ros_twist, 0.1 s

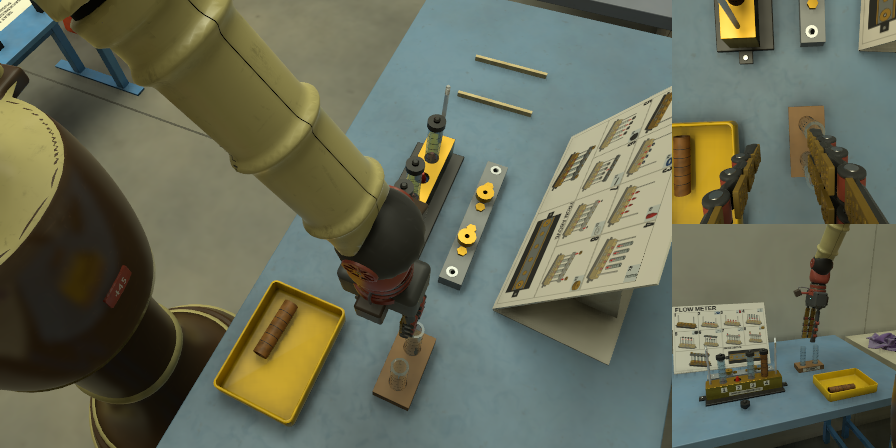R 598 63 990, 2 14 -99, 99 -16 0, 46. Camera 648 -200 1668, -20 48 -86, 96 28 -7

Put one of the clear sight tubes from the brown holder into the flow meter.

twist: {linear: {x: 0.103, y: 0.031, z: -0.053}, angular: {x: -0.36, y: 0.06, z: 0.01}}
gripper: {position: 0.046}
